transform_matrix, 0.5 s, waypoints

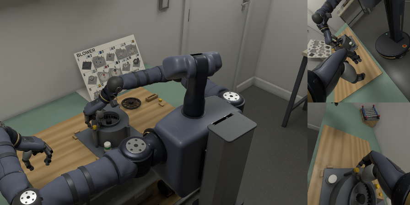R 495 148 144, 0 0 -100, 43 90 0, 5, tips 15 32 124, 16 60 125, 7 45 63, -10 42 57, -22 41 51. L 372 444 186, 0 0 -100, 3 100 0, 40, tips 15 -19 124, 24 -74 125, 6 -75 125, -10 -41 66, -22 -39 60. Base. Camera -538 649 1050, 64 -52 -57, -62 -79 2
right matrix: -0.901 0.435 0.002 0.495 0.435 0.901 0.002 0.148 -0.001 0.003 -1.000 0.144; gripper: 0.005; thumb: 0.015 0.032 0.124; index: 0.016 0.060 0.125; middle: 0.007 0.045 0.063; ring: -0.010 0.042 0.057; little: -0.022 0.041 0.051
left matrix: -0.999 0.034 0.001 0.372 0.034 0.999 -0.001 0.444 -0.001 -0.001 -1.000 0.186; gripper: 0.040; thumb: 0.015 -0.019 0.124; index: 0.024 -0.074 0.125; middle: 0.006 -0.075 0.125; ring: -0.010 -0.041 0.066; little: -0.022 -0.039 0.060
base: 0.000 0.000 0.000

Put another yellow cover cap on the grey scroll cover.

right matrix: -0.901 0.435 0.003 0.496 0.435 0.901 0.002 0.146 -0.002 0.003 -1.000 0.139; gripper: 0.000; thumb: 0.016 0.039 0.122; index: 0.016 0.053 0.123; middle: 0.007 0.045 0.062; little: -0.021 0.041 0.051
left matrix: -0.999 0.034 0.001 0.371 0.034 0.999 -0.001 0.443 -0.001 -0.001 -1.000 0.186; ring: -0.010 -0.041 0.065; little: -0.021 -0.039 0.060
